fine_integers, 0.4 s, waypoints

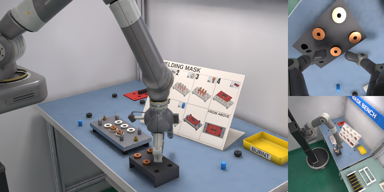R 392 -385 62, 1 0 -100, 76 65 0, 38, tips 0 -32 158, 30 125 157, 0 29 160, -30 121 160. Base. Camera -346 -1154 685, 62 70 -36, 74 -67 -3
39184,-38498,6230,13126,28486,20,3808,0,-3193,15799,3034,12489,15675,0,2945,15986,-3034,12144,15991,0,0,0

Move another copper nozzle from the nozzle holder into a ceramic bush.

39170,-38515,4628,13016,28550,22,2388,0,-2494,15797,3034,12483,15681,0,2089,15984,-3034,12451,15694,4,1,2
